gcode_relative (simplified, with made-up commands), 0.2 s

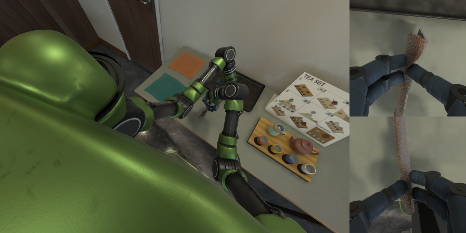R 497 89 158, 3 0 -100, -1 -100 0, 1, tips 0 -9 143, 12 10 145, -12 10 145. L 668 89 159, 3 0 -100, -1 -100 0, 0, tips 0 8 142, 12 -8 144, -12 -10 144. Base. Head 37 65. Camera 82 37 807, 33 25 -91, 61 -80 0

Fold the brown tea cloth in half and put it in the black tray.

T1 G91 G1 X12.2 Y0.8 Z3.8 A0.1 B-1.1 C0.0 S0.0
T2 G91 G1 X11.7 Y-0.2 Z3.9 A0.1 B-1.1 C-0.1 S0.0
